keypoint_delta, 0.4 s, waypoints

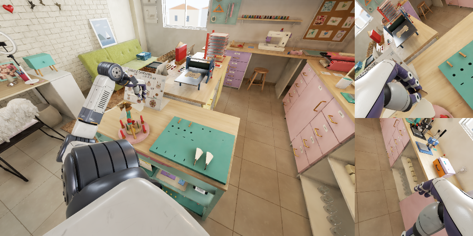R 446 297 104, 0 100 0, 93 0 38, 96, tips 15 -12 123, 21 106 124, 4 106 125, -13 107 122, -28 104 102. L -194 392 606, 5 100 7, -50 8 -86, 0, tips 15 -39 124, 23 -53 126, 5 -53 125, -10 -43 56, -22 -42 51. Head 51 42. Camera 720, 0 67 74, 100 0 0

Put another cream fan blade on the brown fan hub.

R500500500 L388495542499501503490501506t502481493i498511496m500509495r500501500l500500500
